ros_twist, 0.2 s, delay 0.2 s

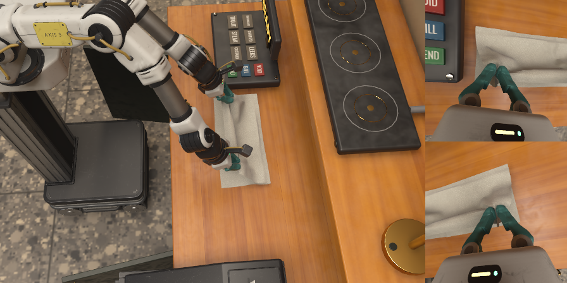R 579 -380 968, 51 0 -86, 0 -100 0, 2. L 580 -167 968, 52 -8 -85, -15 -99 0, 1. Camera 492 -832 2013, 3 45 -89, 100 -7 0

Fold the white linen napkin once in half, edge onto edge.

right_twist: {linear: {x: 0.100, y: -0.001, z: 0.089}, angular: {x: 0.02, y: -0.41, z: 0.00}}
right_gripper: {position: 0.004}
left_twist: {linear: {x: 0.099, y: -0.004, z: 0.087}, angular: {x: -0.13, y: -0.44, z: -0.32}}
left_gripper: {position: 0.000}
